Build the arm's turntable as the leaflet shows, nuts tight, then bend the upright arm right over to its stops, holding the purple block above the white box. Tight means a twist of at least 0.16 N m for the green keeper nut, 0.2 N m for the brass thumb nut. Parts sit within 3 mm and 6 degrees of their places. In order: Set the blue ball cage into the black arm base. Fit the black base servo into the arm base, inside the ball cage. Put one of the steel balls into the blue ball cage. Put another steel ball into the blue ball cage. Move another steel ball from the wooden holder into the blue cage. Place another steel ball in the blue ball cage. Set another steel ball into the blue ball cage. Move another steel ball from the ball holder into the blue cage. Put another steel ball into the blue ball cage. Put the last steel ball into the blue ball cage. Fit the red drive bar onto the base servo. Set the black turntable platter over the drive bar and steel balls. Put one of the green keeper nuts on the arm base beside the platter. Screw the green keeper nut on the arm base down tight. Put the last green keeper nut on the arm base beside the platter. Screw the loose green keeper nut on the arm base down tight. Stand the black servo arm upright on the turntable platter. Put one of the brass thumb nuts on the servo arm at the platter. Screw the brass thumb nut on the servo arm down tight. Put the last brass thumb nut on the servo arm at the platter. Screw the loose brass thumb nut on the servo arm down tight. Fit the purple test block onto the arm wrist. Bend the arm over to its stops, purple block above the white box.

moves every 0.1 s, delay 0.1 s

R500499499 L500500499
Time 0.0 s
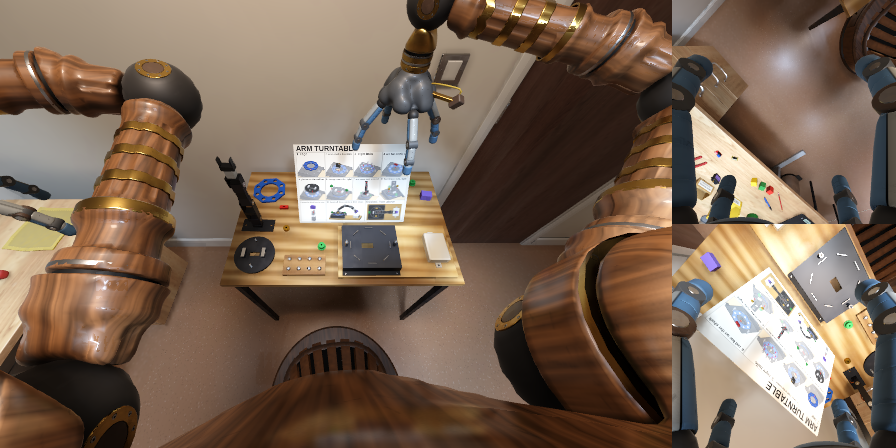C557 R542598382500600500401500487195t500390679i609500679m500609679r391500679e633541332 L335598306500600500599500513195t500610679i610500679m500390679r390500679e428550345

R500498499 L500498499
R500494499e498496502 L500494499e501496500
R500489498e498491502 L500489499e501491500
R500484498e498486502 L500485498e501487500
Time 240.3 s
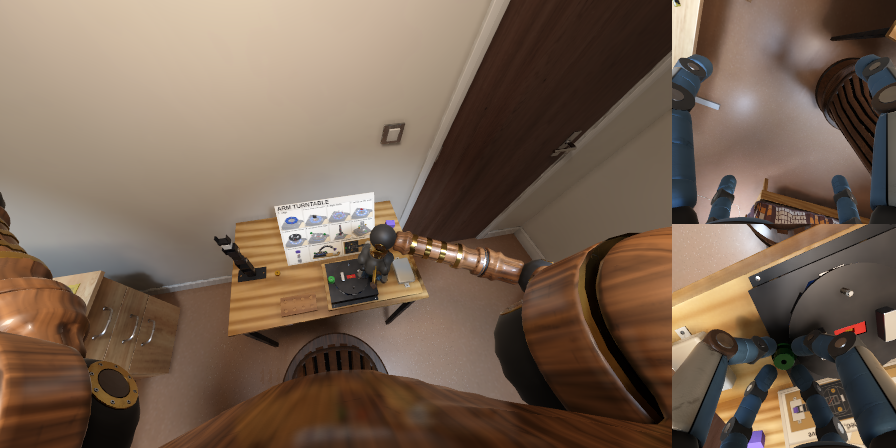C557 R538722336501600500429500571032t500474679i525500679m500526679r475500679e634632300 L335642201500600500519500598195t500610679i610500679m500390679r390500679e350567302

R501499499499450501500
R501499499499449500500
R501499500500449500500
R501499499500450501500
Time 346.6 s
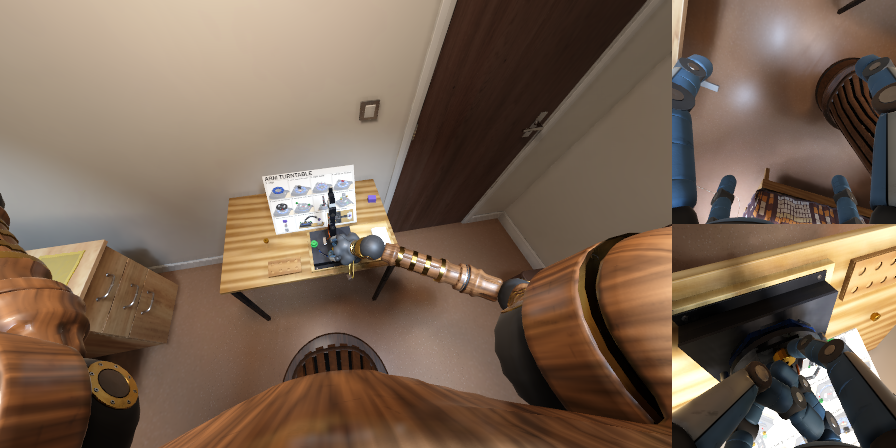C557 R501721361463582543448443563000t500533617i519500681m500493651r480502682e617656279 L335641201500600500519500598195t500610679i610500679m500390679r390500679e350567302

R496500498500536499500e454530483
R496500498501537499500e454523497
R496500499501537499500e445524490
R497500499500535499500e436526480
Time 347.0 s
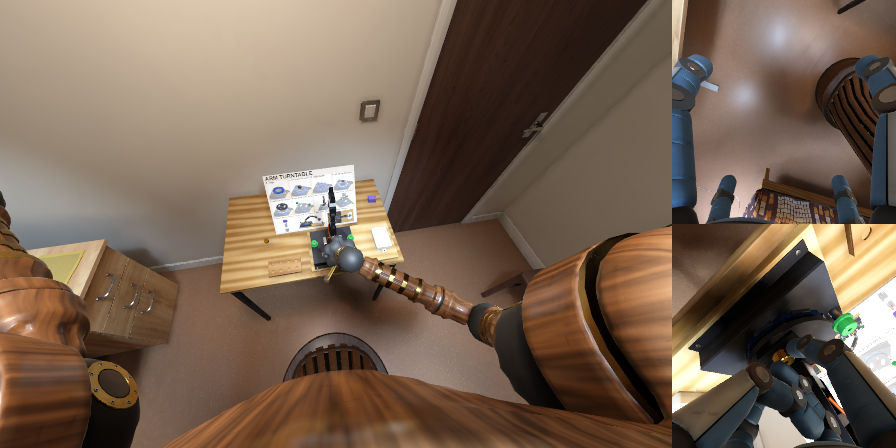C557 R500721361486582555482443580000t500533617i519499681m500493651r480502682e603664275 L336641201500600500519500598195t500610679i610500679m500390679r390500679e351567303

R497500499500534499500
R497500500500532499500
R497500500501529499500
R498500500501526499500
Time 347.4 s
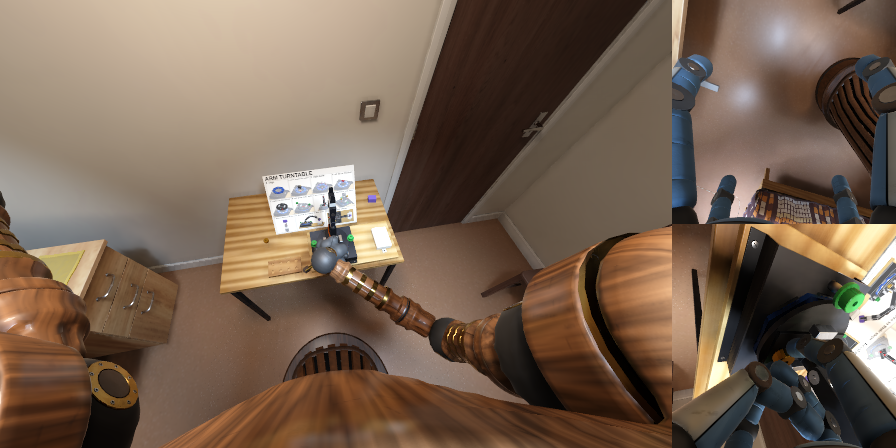C557 R500721361514583555523444579000t500533616i519498681m500493651r480502682e577673266 L336641201500600500519500598195t500610679i610500679m500390679r390500679e351567303

R499499501500524499500
R499500500500523499500
R499500499501522499500e432494476
R499500499501515499500
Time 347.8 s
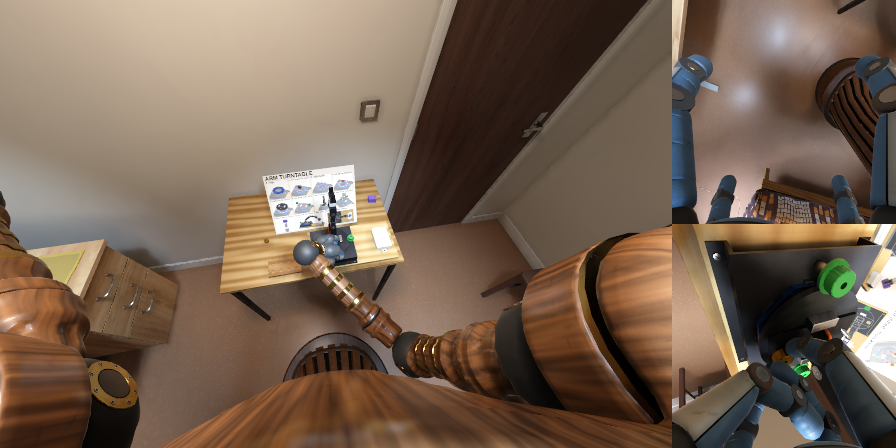C557 R499721361535582544552443564000t500533617i519498681m500493651r480502682e544675255 L336641201500600500519500598195t500610679i610500679m500390679r390500679e351567303

hold
hold
hold
Rt500501505i496500498r505499497
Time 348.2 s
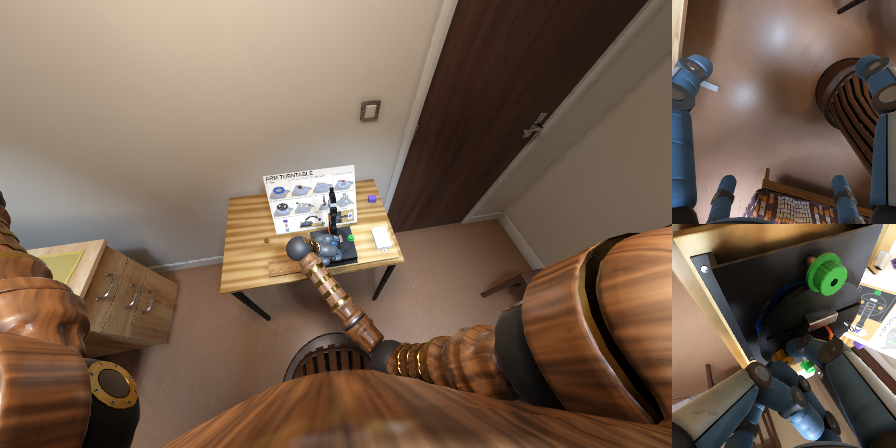C557 R500721361540582541557443559000t500533616i519499681m500493651r480502682e539674253 L336642201500600500519500598195t500610679i610500679m500390679r390500679e352567303

Ri507500500r493500500
hold
Rt500501502i507501500r493500500
Ri507501500r495499500
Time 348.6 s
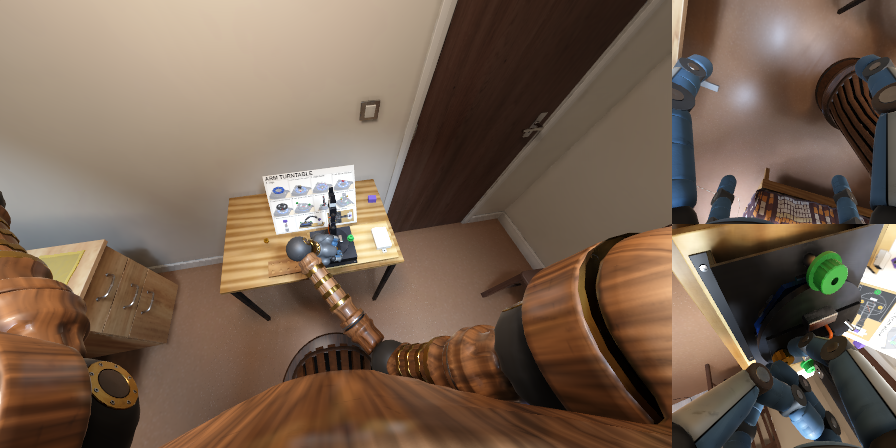C557 R499721361540582541557443559000t500533617i523498681m500493652r476502681e539674253 L336641201500600500519500598195t500610679i610500679m500390679r390500679e351567302

Rr497499499
Rt500501503i503501499r498499498
Rt500501504r499499498
Rt500501505i501500499
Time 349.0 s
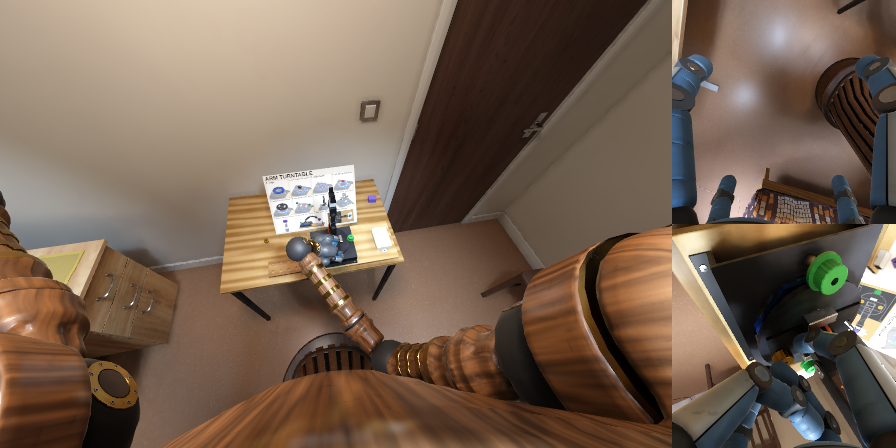C557 R499721361540582541557443559000t500533617i529500680m500493651r471501680e539674253 L336641201500600500519500598195t500610679i610500679m500390679r390500679e351567302

Ri501500499
hold
Rt500501505
Rt500501502
R502499499500499500500
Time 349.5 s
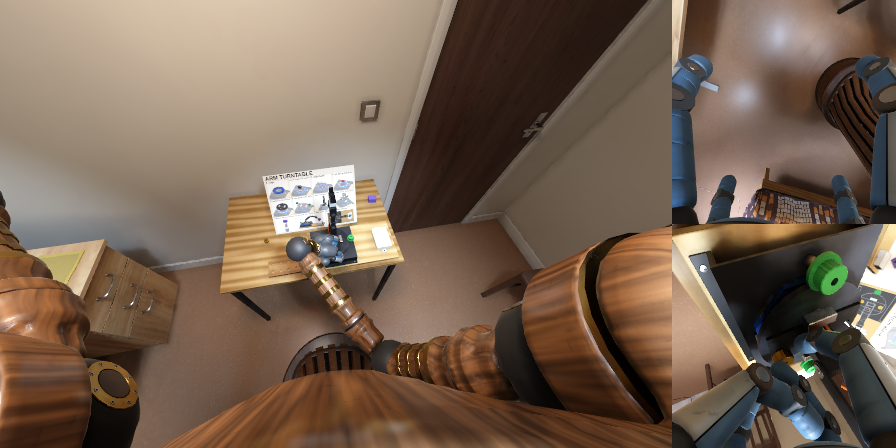C557 R499721361540582541557443559000t500533617i530500679m500493652r471500679e539674253 L336641201500600500519500598195t500610679i610500679m500390679r390500679e351567302

R503500498500492500500
R503500498500484501500t500501503
R504499498500478501500t500501504e563504525
R505499498500476500500t500501505e561499522
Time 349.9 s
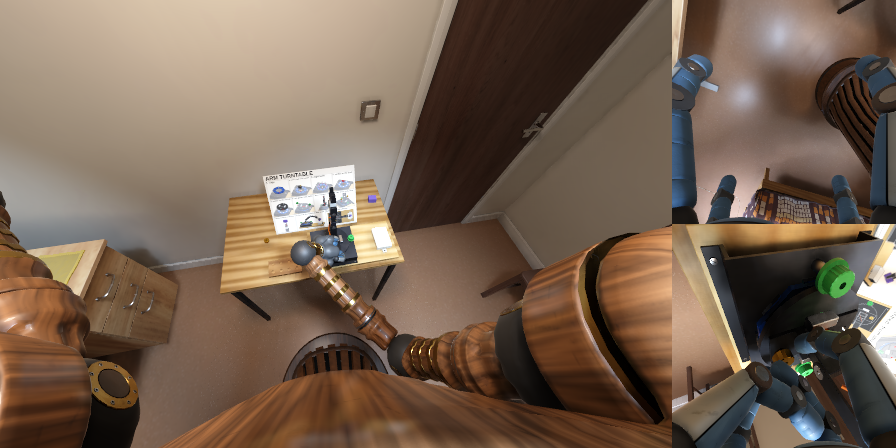C557 R499720361530582549543442569000t500533616i530500679m501493651r471500679e558675260 L336641201500600500519500598195t500610679i610500679m500390679r390500679e351567303

R506501498499475500500e554496513
R503500497499474500500e546495506
R504500497499471501500t500501505e550492506
R505500498499467501500t500501502e559486512
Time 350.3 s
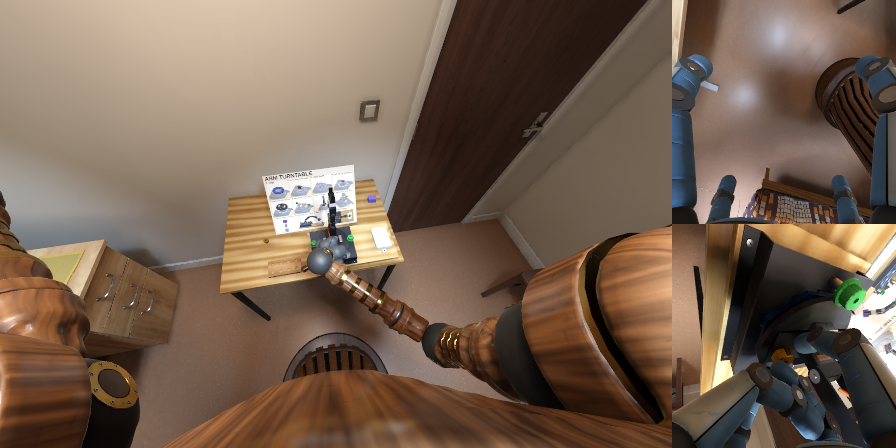C557 R500721361509582557513442581000t500533617i530500679m501493652r471500679e581673265 L336642201500600500519500598195t500610679i610500679m500390679r390500679e351567302

R506500499499465501500e560482513
R506500500500463501500e559478515
R506500501500461501500t500501503e560471523
R506500501499461501500t500501504e557465533
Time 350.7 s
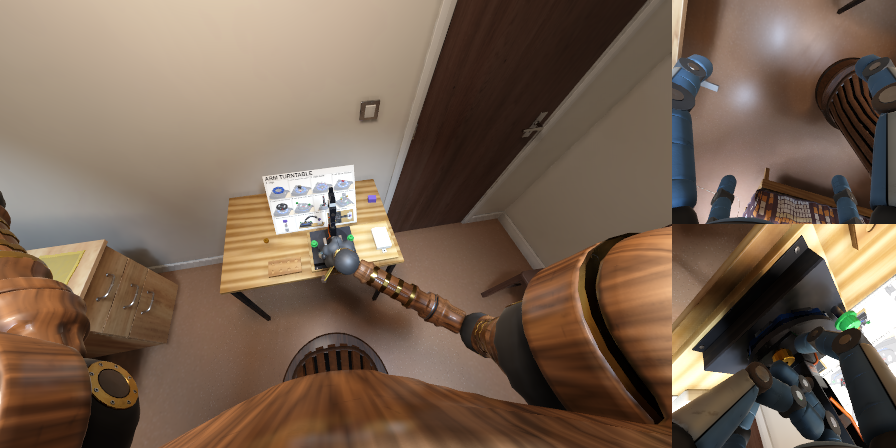C557 R501721361479582554469442576000t500533617i530500679m501493651r470500679e607663272 L336641201500600500519500598195t500610679i610500679m500390679r390500679e351567303

R505499501499464501500t500501505e551460541
R504499502500465501500e543457546
R503498503500467501500e531462540
R503498503499471502500t500501505
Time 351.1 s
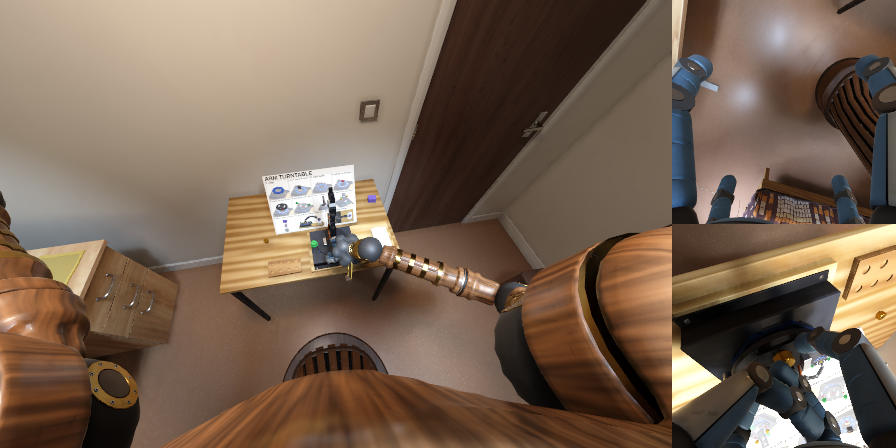C557 R501721361458582539438443554000t500533617i530500679m501493651r470500679e621651285 L336641201500600500519500598195t500610679i610500679m500390679r390500679e350567302

R503498502499480502500t500501502
R503498502500491501500e507483519
R501499500500497501500
Rt500501503
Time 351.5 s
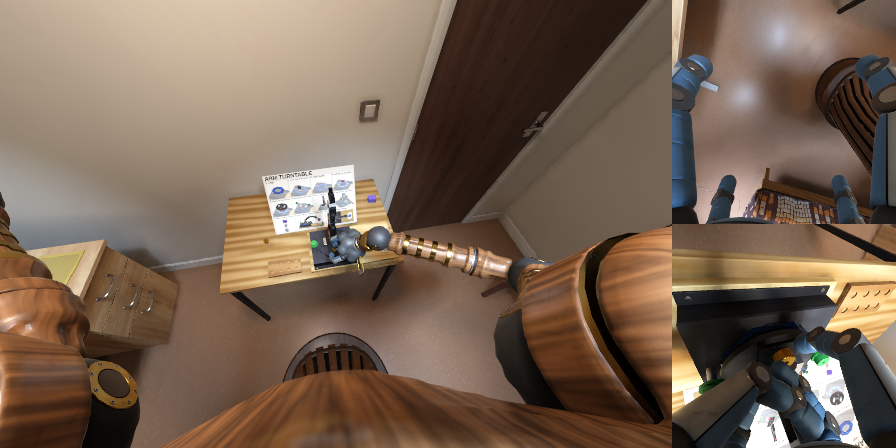C557 R501721361449582527428442538000t500533617i530500679m501493651r470500679e628639298 L336641201500600500519500598195t500610679i610500679m500390679r390500679e350567302

R501499499t500501504i497500500r502500500
Rt500501505i493500500r507500500
hold
Ri493500500r507500500
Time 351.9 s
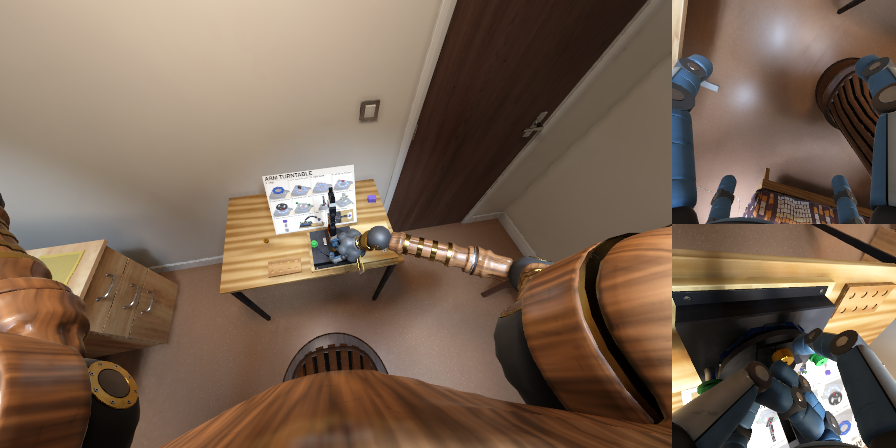C557 R501721361449582527428442538000t500533617i525500679m501493651r475500679e629638298 L336641201500600500519500598195t500610679i610500679m500390679r390500679e350567302

Rt500501505i493500500r507500500
Rt500501502i493500500r507500499
Ri492500498r508499499
Ri491500497r509499498
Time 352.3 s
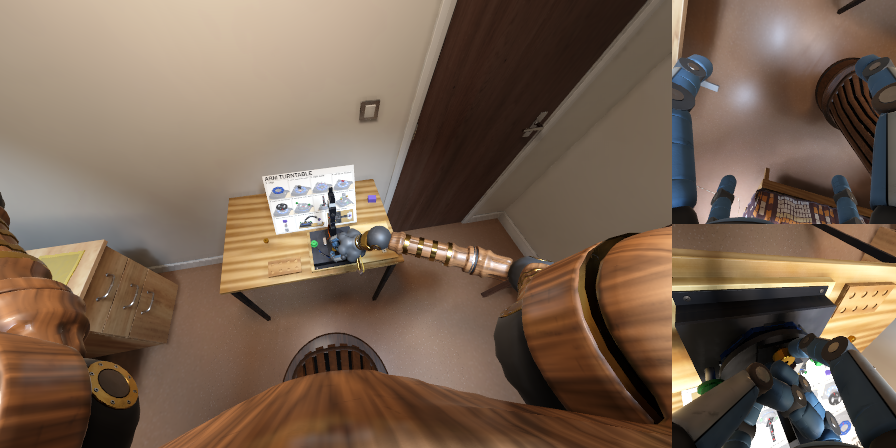C557 R501721361449582527428442538000t500533617i520500680m501493651r480500680e629638298 L336641201500600500519500598195t500610679i610500679m500390679r390500679e350567302

Rt500501503i490500496r510499497
Rt500501504r511499496
Ri489500496
Rt500501505
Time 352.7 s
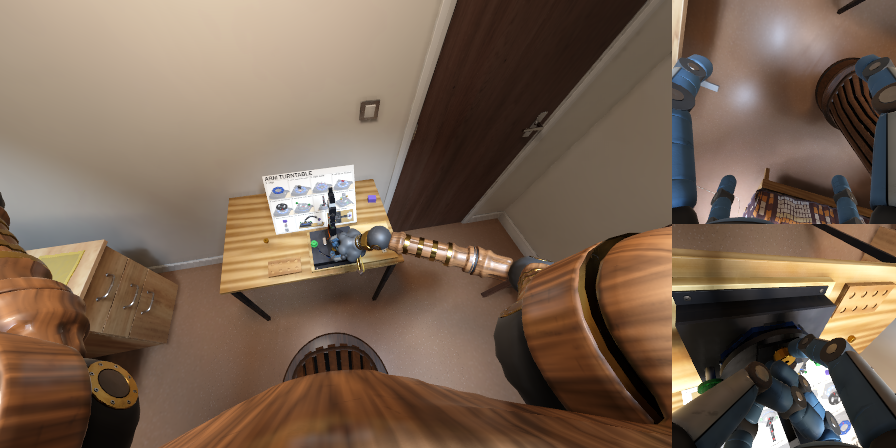C557 R501721361449582527428442538000t500533616i520500681m501493651r481500682e629638298 L336641201500600500519500598195t500610679i610500679m500390679r390500679e350567302

hold
hold
R500501498500508500500
R500501497500517500500
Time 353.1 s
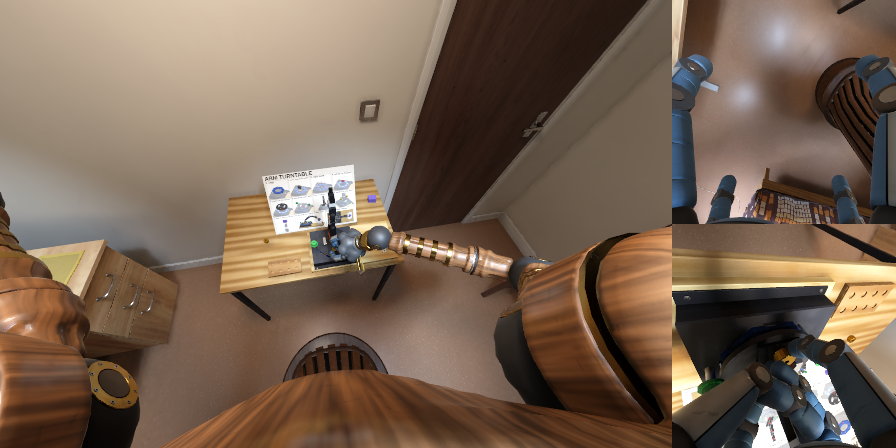C557 R501721361450582529429442541000t500533617i520501682m501493652r481501682e628641295 L336641201500600500519500598195t500610679i610500679m500390679r390500679e350567302

R499500496500525500500
R498500496500530499500
R497500497500534499500
R496501498500536499500
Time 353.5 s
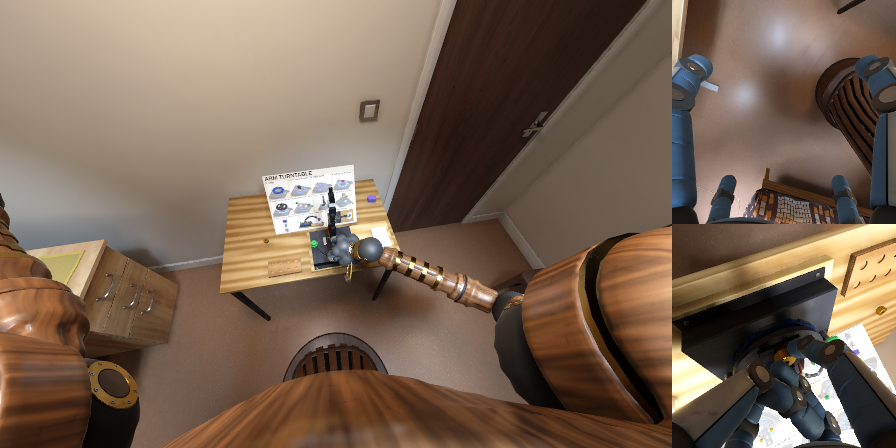C557 R501721361463582544448443563000t500533617i519500681m501493652r480502682e619654280 L335641201500600500519500598195t500610679i610500679m500390679r390500679e350567302

R496500498500539499500
R496499499500542499500e441526486
R495500500500542499500e445518505
R496500500501537499500e448514509
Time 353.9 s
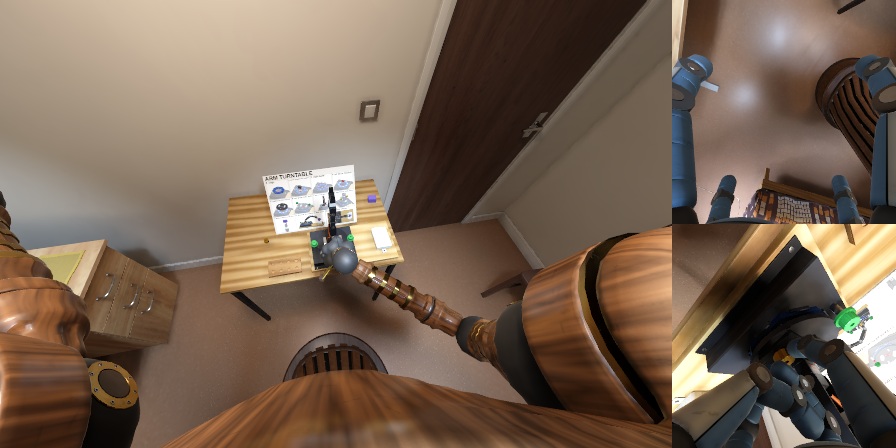C557 R500721361493582556492443582000t500533617i519499681m501493652r480501682e598668268 L336642201500600500519500598195t500610679i610500679m500390679r390500679e351567303

R497500500501533499500e444514497
R498500500500530499500
R498500500500525499500
R499500500501522499500
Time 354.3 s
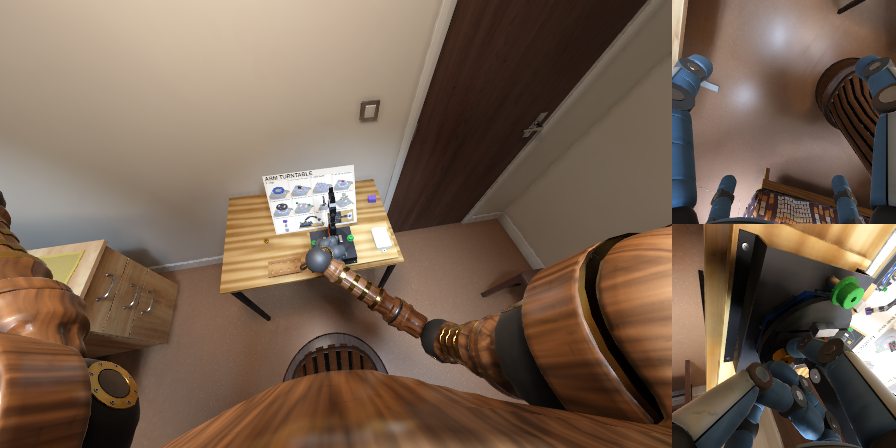C557 R499721361522582552532443576000t500533617i519499681m501493652r480501682e569675265 L336642201500600500519500598195t500610679i610500679m500390679r390500679e351567302

R499500501501521499500
R500500500500520500500
R500501500500519500500e436495474
R500501500501516499500
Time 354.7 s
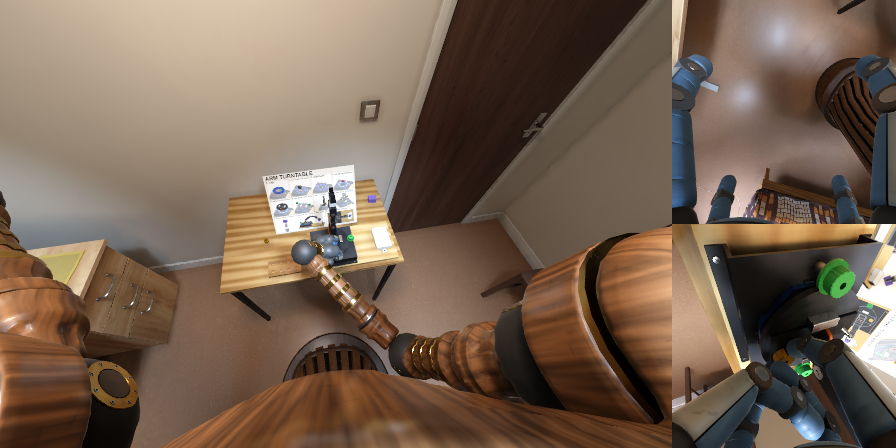C557 R499721361535583544551444565000t500533617i519499681m501493652r480501682e552675258 L336642201500600500519500598195t500610679i610500679m500390679r390500679e351567303

R500500498501508499500
hold
hold
hold
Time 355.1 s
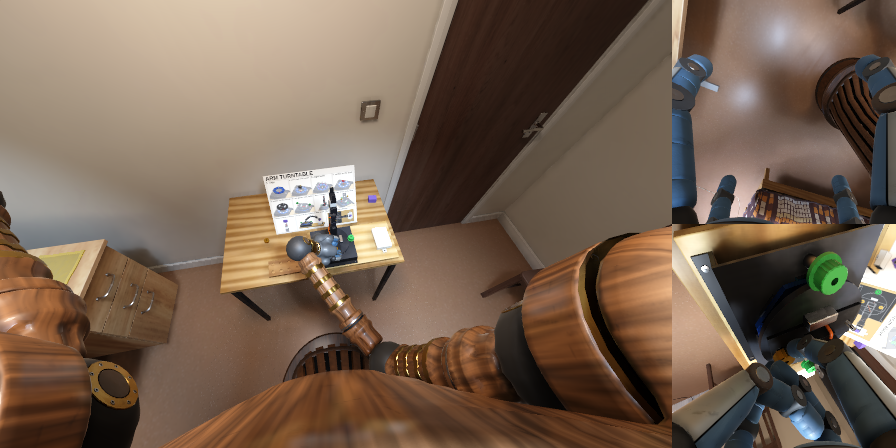C557 R500721361540582541557443559000t500533617i519499681m501493652r480501682e538674252 L336641201500600500519500598195t500610679i610500679m500390679r390500679e351567303

Rt500501503i507500500r493500501
Rt500501504r493500500
Rt500501505i507500500r493500500
Ri507500500r494500500
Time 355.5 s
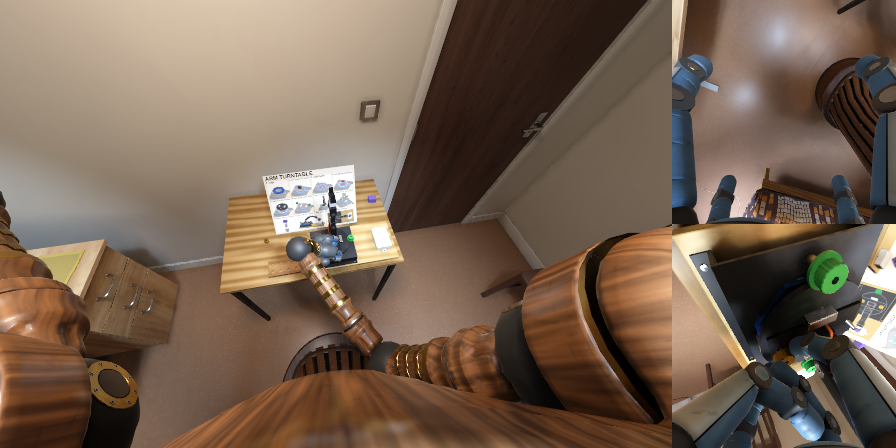C557 R499721361540582541557443559000t500533617i525499681m501493652r474501682e538674252 L336642201500600500519500598195t500610679i610500679m500390679r390500679e351567303

Ri505501499r496499499
Rt500501502r496499499
Ri501501499r498499499
Rr499500498
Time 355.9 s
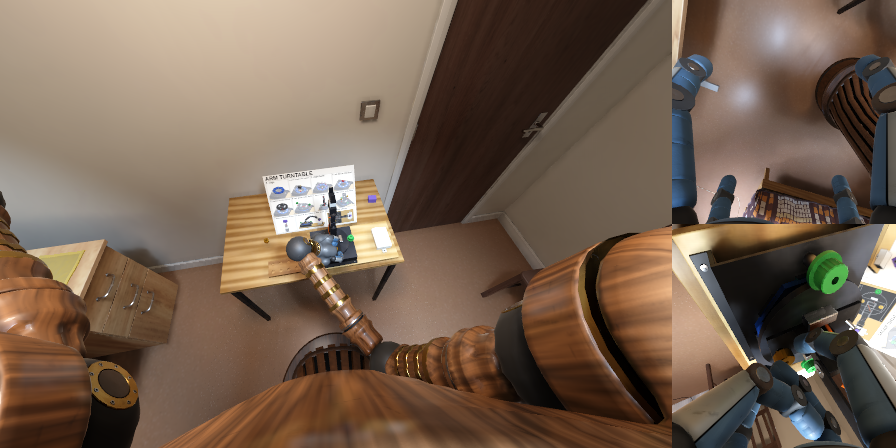C557 R499721361540582541557443559000t500533617i529500680m501493652r470500681e538674252 L336641201500600500519500598195t500610679i610500679m500390679r390500679e351567302

Rt500501503i500500499
Rt500501504
R501500499t500501505
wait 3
R502500498500493500500t500501502
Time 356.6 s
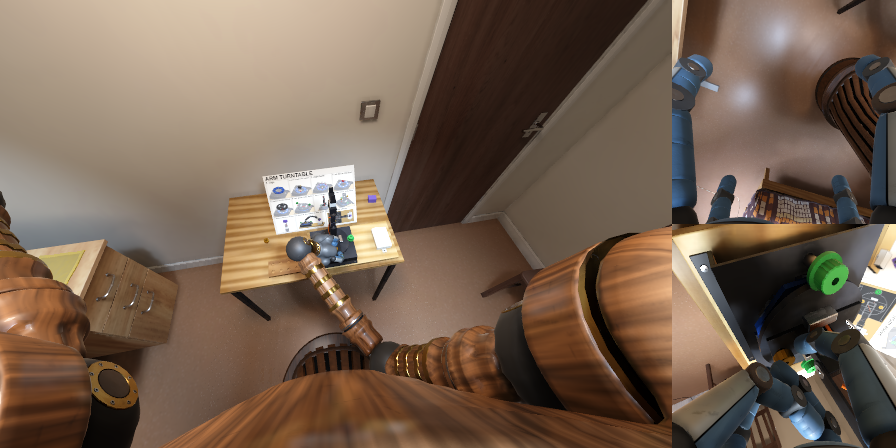C557 R499721361540582541557443559000t500533617i529500679m501493652r470500679e538674252 L336641201500600500519500598195t500610679i610500679m500390679r390500679e351567302

R503499498500486500500
R504499499501482500500
R504499500500480501500t500501503e561501529
R505500499499479501500t500501504e552497520
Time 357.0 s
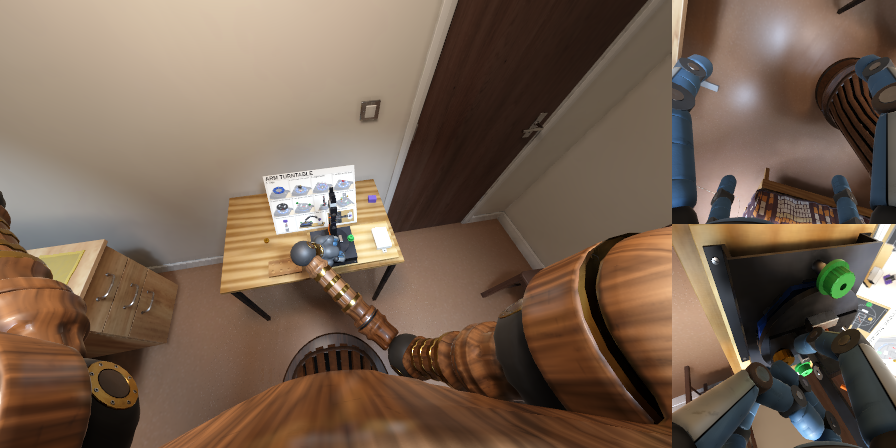C557 R499721361531581550543441569000t500533617i529500679m501493652r470500679e562675263 L336641201500600500519500598195t500610679i610500679m500390679r390500679e351567303

R505500497499479500500t500501505e545496511
R503500497499478500500e540495506
R504500498499474500500e545492507
R505500498499469500500t500501505e556485513
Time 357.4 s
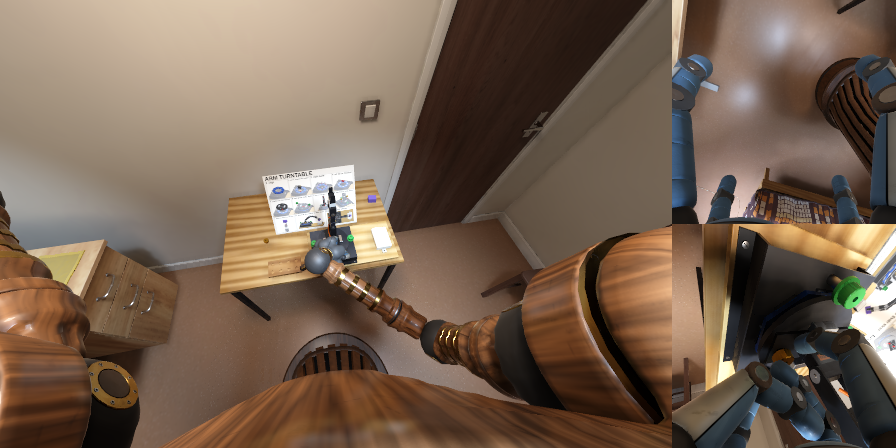C557 R500721361513582556518442579000t500533617i529500679m501493652r470500679e582672267 L336641201500600500519500598195t500610679i610500679m500390679r390500679e351567302

R506500499499466501500t500501502e555484508
R507500500499464501500e551483502
R507500501500462501500e553477512
R505499501500462501500t500501503
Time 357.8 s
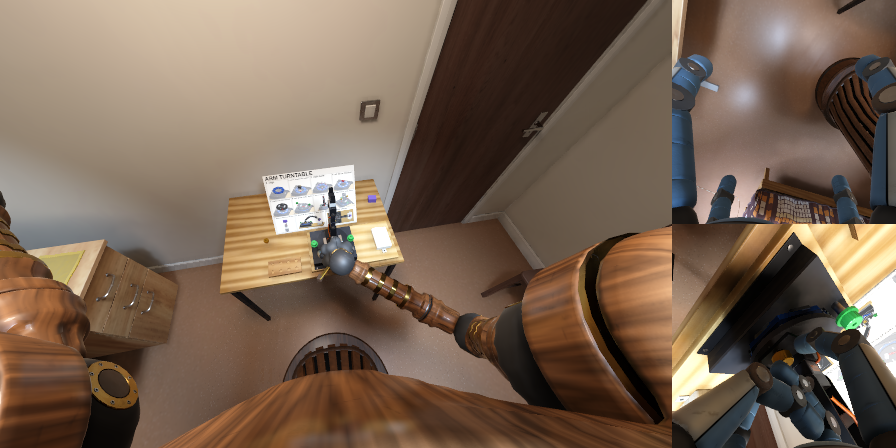C557 R500721361484582555476443578000t500533617i529500679m501493652r470500679e605664271 L336641201500600500519500598195t500610679i610500679m500390679r390500679e351567302

R505499501499464501500t500501504
R505499502499465501500t500501505
R504499503499467501500e534461540
R504498503500470502500e524464538
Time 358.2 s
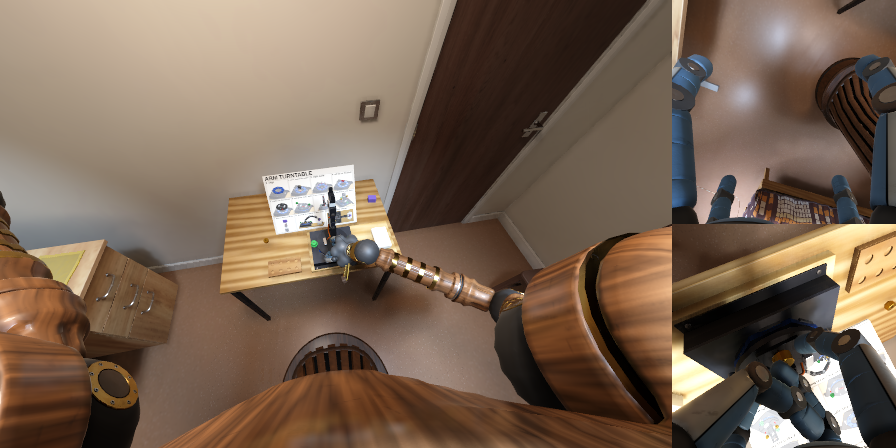C557 R501721361459582539439443556000t500533617i529500679m501493652r470500679e623648288 L336641201500600500519500598195t500610679i610500679m500390679r390500679e351567302

R503497502500477502500t500501505e518466537
R502498502500488501500t500501502
hold
hold
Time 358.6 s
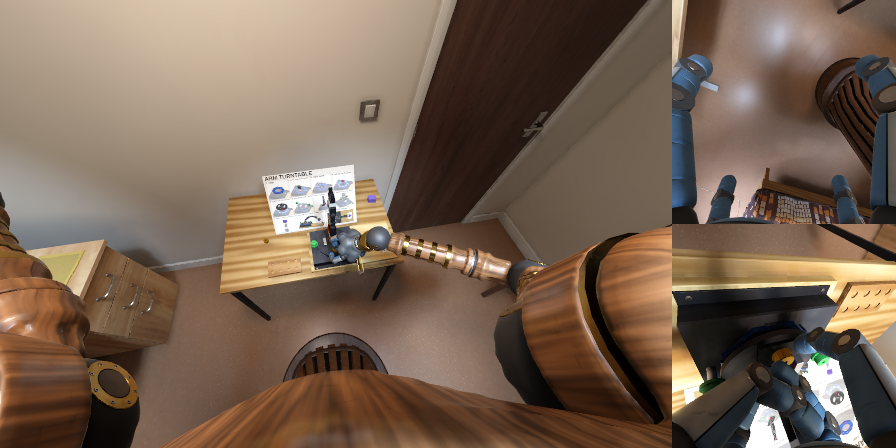C557 R501721361450582527427443538000t500533617i529500679m501493652r470500679e628640297 L335641201500600500519500598195t500610679i610500679m500390679r390500679e350567302

Rt500501503
Rt500501504i493500500r507500500
hold
Rt500501505i493500500r507500500
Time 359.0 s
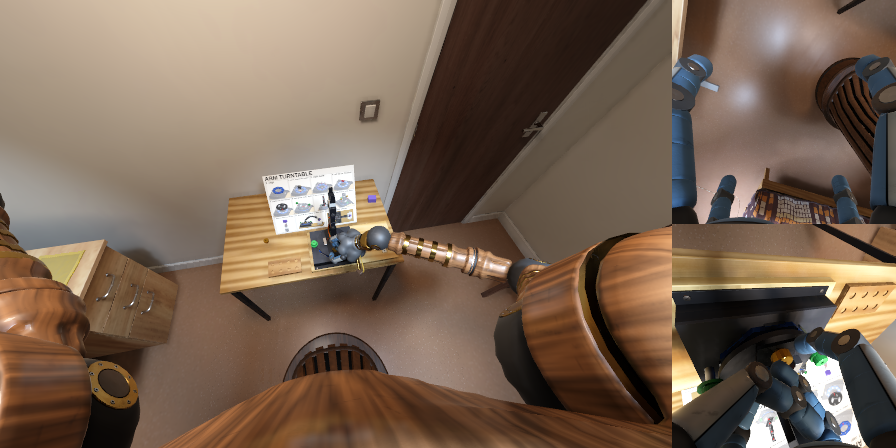C557 R501721361449582527427442538000t500533616i526500679m501493651r473500680e628639298 L336641201500600500519500598195t500610679i610500679m500390679r390500679e350567302

Ri493500500r507500500
Ri493500500r507500500
Rt500501502i492500498r508500498
Ri490500497r510499497
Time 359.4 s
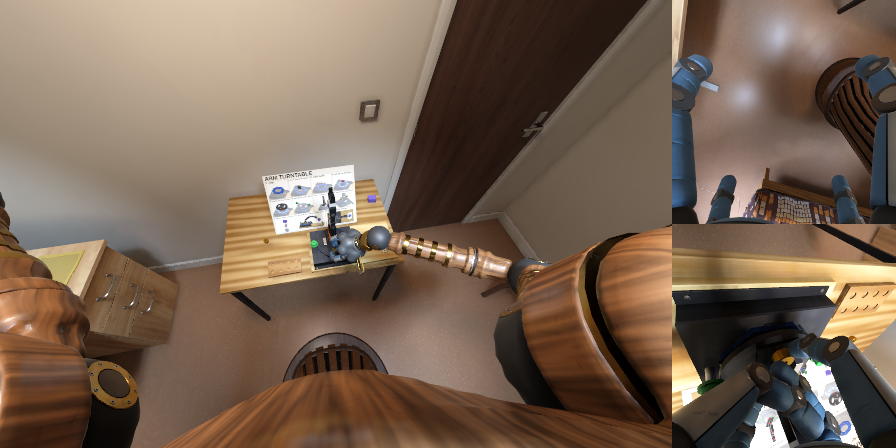C557 R501721361449582527427442538000t500533617i520500680m501493652r479501681e628639298 L336641201500600500519500598195t500610679i610500679m500390679r390500679e350567302

Ri489499496r511499496
Rt500501503
Rt500501504
hold
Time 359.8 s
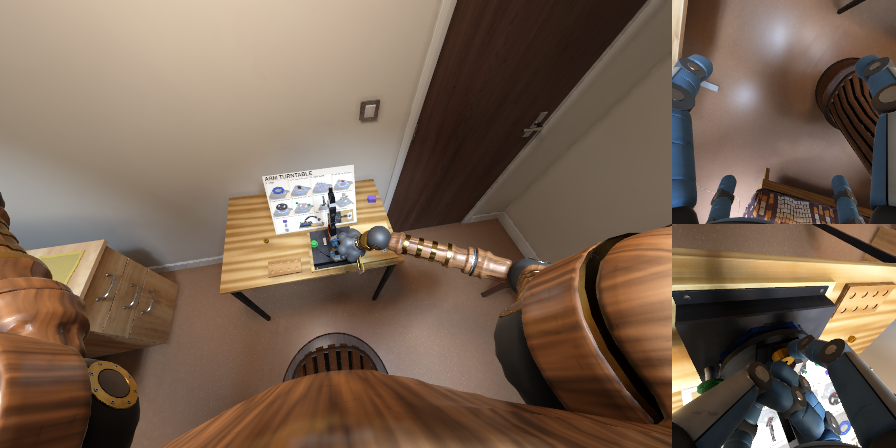C557 R501721361449582527427442538000t500533617i519500681m501493651r480500681e628639298 L336641201500600500519500598195t500610679i610500679m500390679r390500679e350567302

Rt500501505
hold
R501500499500504500500
R501500498500511500500
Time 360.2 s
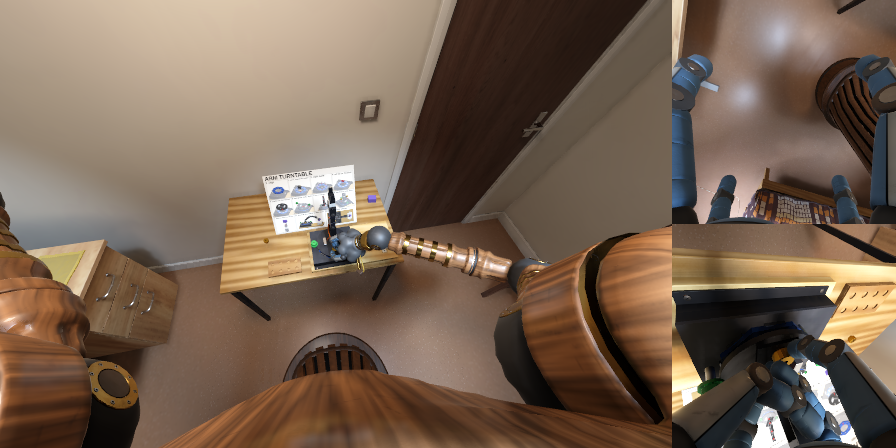C557 R501721361450582528428443539000t500533617i519500681m501493652r480501681e628640296 L336641201500600500519500598195t500610679i610500679m500390679r390500679e350567302

R500500496499519500500
R498500496500527500500
R497500497500532500500
R497500497500536500500
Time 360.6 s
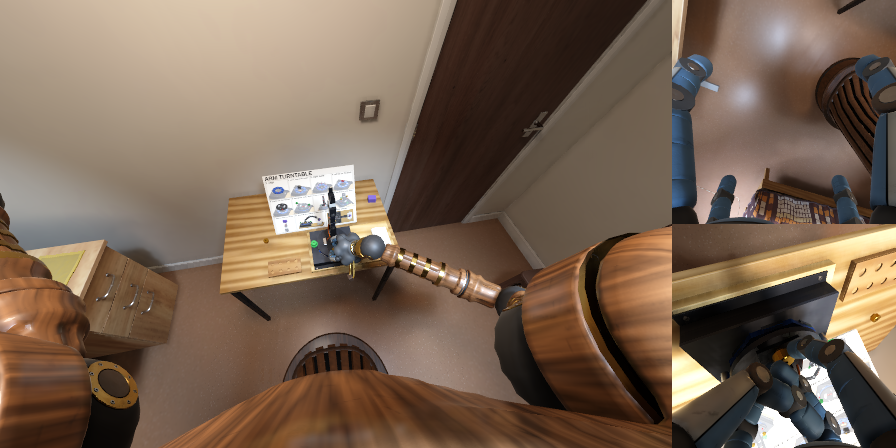C557 R501721361462582543447443563000t500533617i519500681m501493652r480502681e617656278 L336641201500600500519500598195t500610679i610500679m500390679r390500679e350567302

R496500498500539499500
R495499498501541499500e439532475
R495499499501543499500e442522496
R496500499500540499500e446515508
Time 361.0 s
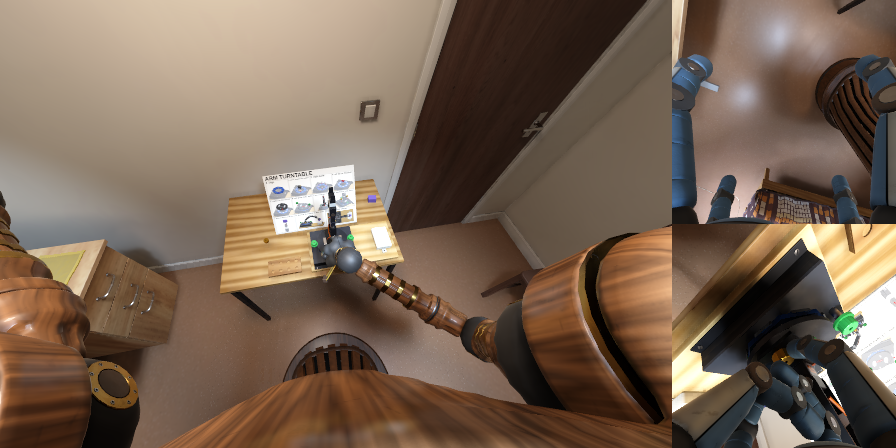C557 R500721361493582557492443582000t500533617i519499681m501493652r480501681e595669268 L336641201500600500519500598195t500610679i610500679m500390679r390500679e351567303

R497500500500535499500e447513505
R498500500500532499500
R498500499501527499500
R498499499501523499500
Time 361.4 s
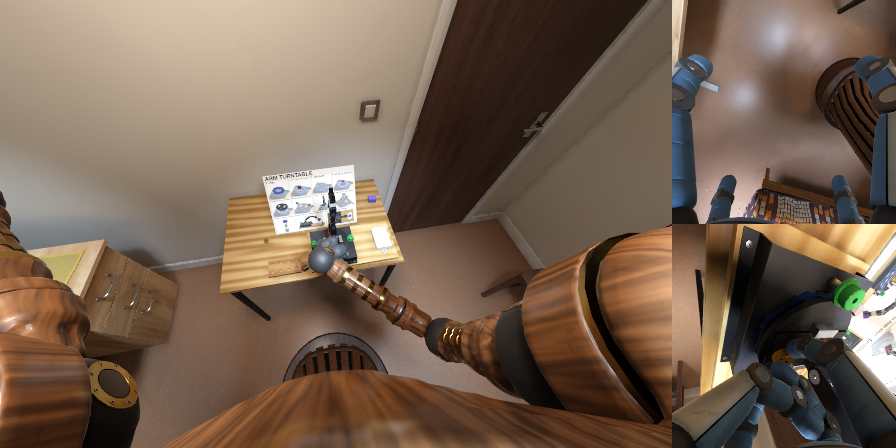C557 R500721361520582553530443577000t500533617i519499681m501493652r480501681e572674265 L336641201500600500519500598195t500610679i610500679m500390679r390500679e351567302

R498499500500522499500
R499500500500521499500
R499500499501520499500e436497474
R500500499501518500500
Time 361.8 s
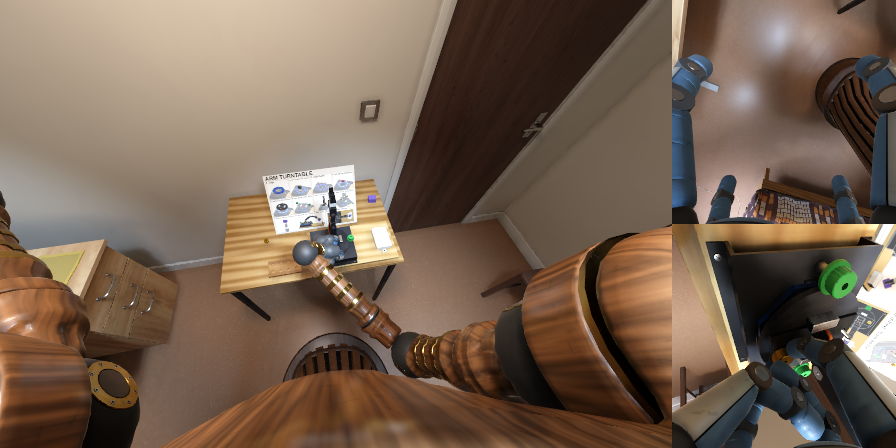C557 R500721361536582544552443564000t500533617i519499681m501493652r480501682e547675256 L336641201500600500519500598195t500610679i610500679m500390679r390500679e351567302

R500501498500511500500
hold
R502500499501501499500
hold
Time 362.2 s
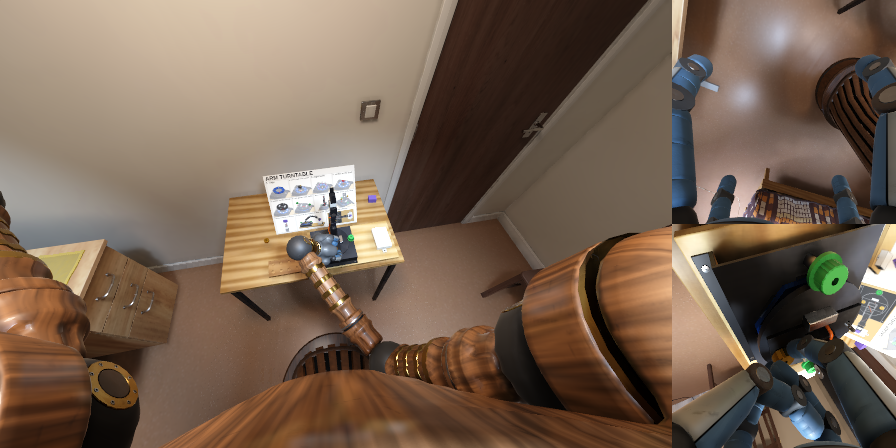C557 R500721361540582540558443559000t500533617i519499681m501493652r480501681e538674253 L336641201500600500519500598195t500610679i610500679m500390679r390500679e352567303

hold
Rt500501503i503500500r496500500
Rt500501504i507500500r493500500
Rt500501505
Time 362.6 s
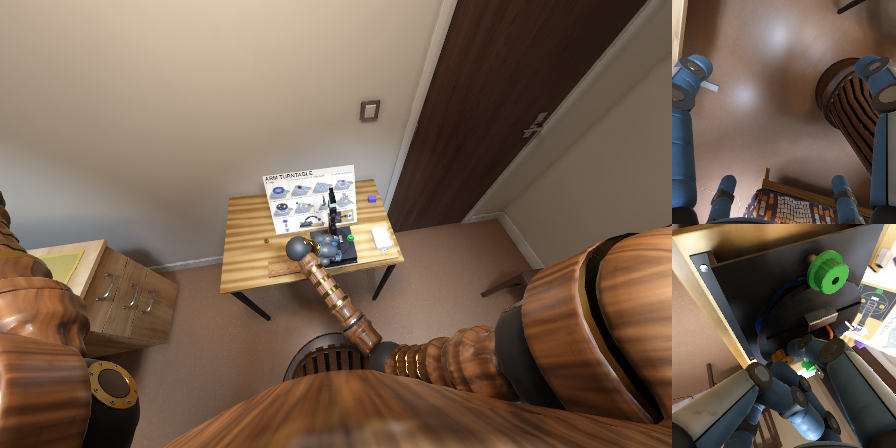C557 R499721361540582541557443558000t500533616i521500681m501493652r477501681e538673252 L336641201500600500519500598195t500610679i610500679m500390679r390500679e351567303

Ri507500500r494500501
Ri506500500r497499499
Rt500501502i504500499r497499499
Rm499492493
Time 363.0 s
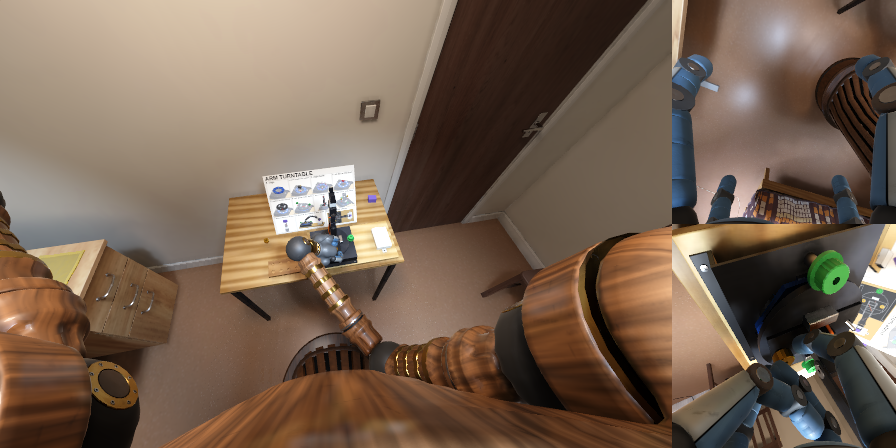C557 R499721361540582541557443558000t500533617i528500680m501494652r472501681e538674252 L336641201500600500519500598195t500610679i610500679m500390679r390500679e351567302

Ri501500499r499500499
Rt500501503
Rt500501504r500500499
hold
Rt500501505
R501499499500499500500
R502499499500492500500
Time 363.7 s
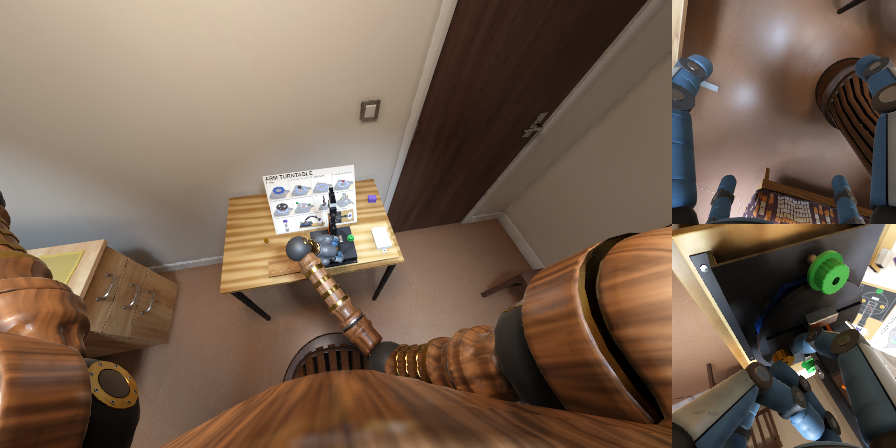C557 R499721361540582541557443559000t500533617i529500679m500494652r471500679e538674252 L336641201500600500519500598195t500610679i610500679m500390679r390500679e351567303

R503499498501486501500t500500502
R504499499501483501500
R504499499500480500500e558500527
R504500498499478500500t500501503m500492493e551497519
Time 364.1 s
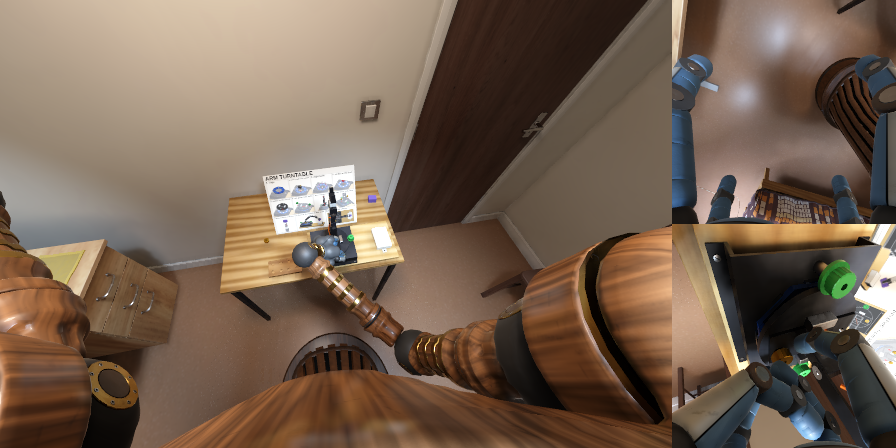C557 R499720361531581550544442568000t500533617i529500679m500493651r471500679e556675260 L336641201500600500519500598195t500610679i610500679m500390679r390500679e351567303

R505501497499478500500t500501504m500492493e545496510
R504500497499477501500e540495505
R504500498499474501500t500502505e547491507
R505500498499469500500e556485514
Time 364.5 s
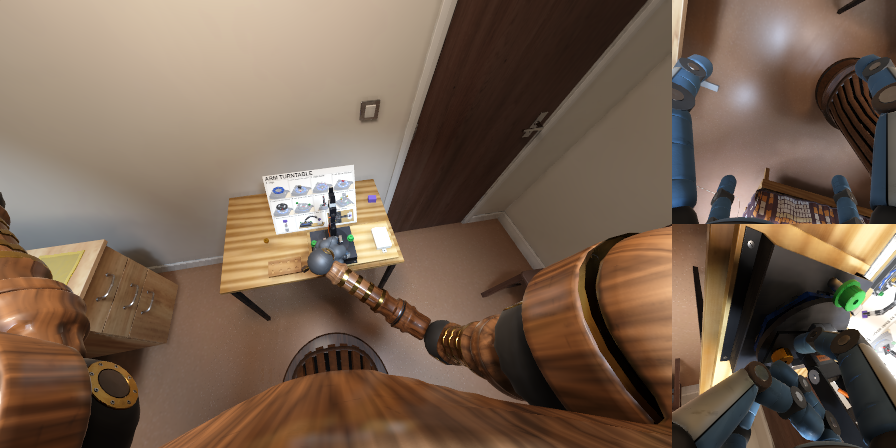C557 R500721361509581557513442580000t500533616i529500679m500493651r471500679e583672267 L336641201500600500519500598195t500610679i610500679m500390679r390500679e351567302

R506500499499465500500e554484507
R506500500499463501500t500501505m500492493e551482502
R506500500499461501500t500500502e555475514
R505500500500461501500m500492493e557467530
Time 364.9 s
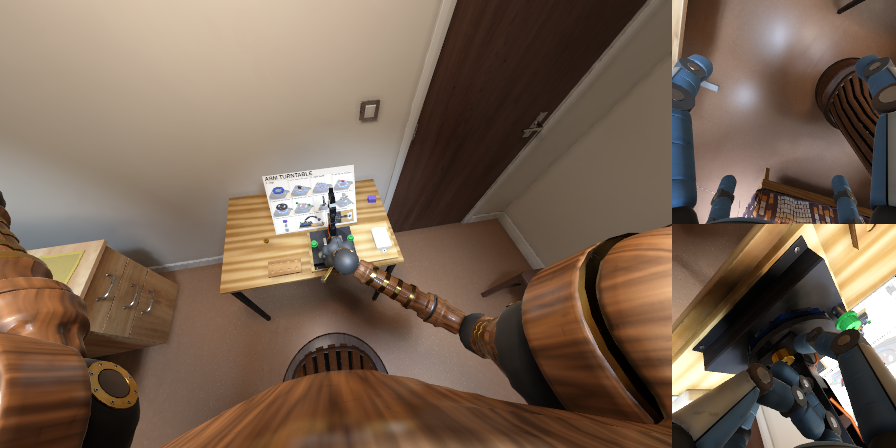C557 R500721360483582555475443578000t500533617i529500679m501494652r471500679e600667269 L336641201500600500519500598195t500610679i610500679m500390679r390500679e351567302

R505499502500463501500e552461540
R505498503499465501500t500501503m499492493e544458545
R504498503499467501500t500501504e532463540
R504499502500470502500t500501505e525463541
